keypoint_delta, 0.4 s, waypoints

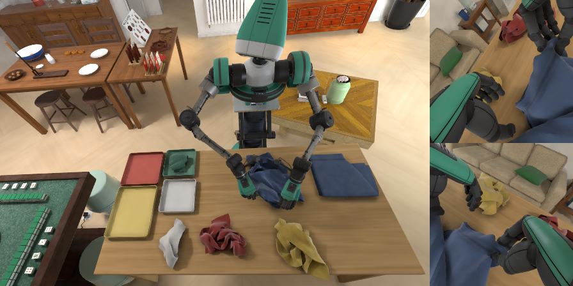R 112 1013 448, 33 94 7, 20 0 -98, 1, tips 16 37 124, 21 56 127, 5 51 126, -12 47 121, -27 49 110. L 251 1021 415, 2 100 3, 51 -4 86, 54, tips 15 -12 125, 21 -81 125, 4 -81 125, -13 -82 122, -27 -84 110. Base. Camera 1108, -7 79 61, 100 9 0

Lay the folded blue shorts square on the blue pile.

R500500500501499495499499504t502528487i498480491m500492495r500500500 L496504498496500494506499507t501496500i500503500m500502500r500503500l500502500 B500500500
